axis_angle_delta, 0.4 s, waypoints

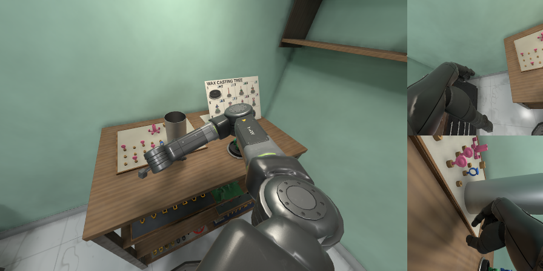R 433 -349 44, -19 -60 -77, 91 -41 10, 10, tips 15 29 124, 16 64 126, 6 44 74, -10 40 66, -22 39 59. L 367 50 510, 0 1 -100, -100 0 0, 96, tips 15 12 123, 21 -106 124, 4 -106 125, -13 -107 122, -28 -104 102. Head -49 37. Camera 97 -68 530, 47 -60 -64, -75 -66 6

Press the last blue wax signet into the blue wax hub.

right position: 9.0 4.8 2.4; rotation: 0.71 -0.10 -0.70 3.6; thumb: 0.0 0.0 0.0; index: 0.0 0.1 0.0; middle: 0.0 0.0 0.0; ring: 0.0 0.0 0.0; little: 0.0 0.0 0.0
left position: 0.0 0.0 0.0
